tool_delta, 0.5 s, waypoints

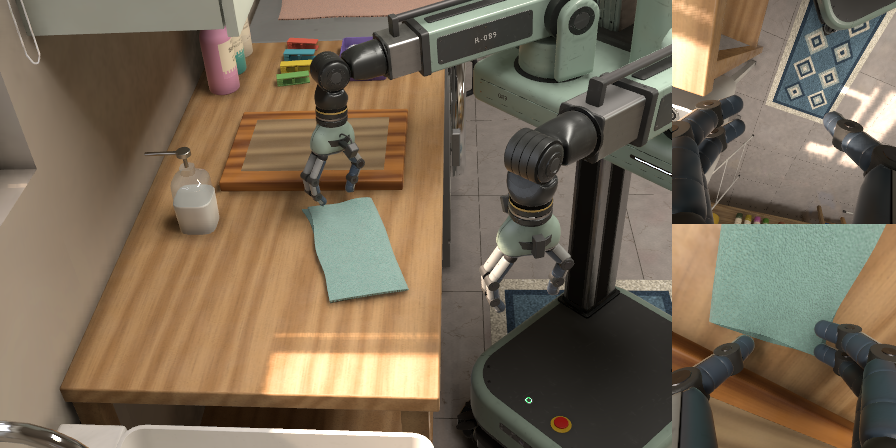R -92 998 1349, -6 99 -13, -83 -12 -54, 53, tips 0 -35 145, 12 34 147, -12 35 146. L 202 904 935, 0 100 -1, 98 0 21, 70, tips 0 44 146, 12 -43 147, -12 -43 147. Camera 1051, -6 62 78, 100 9 0

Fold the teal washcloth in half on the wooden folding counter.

R500493497482517431499t500500500i500500500m500500500 L500500500500500500499t500500500i500500500m500500500
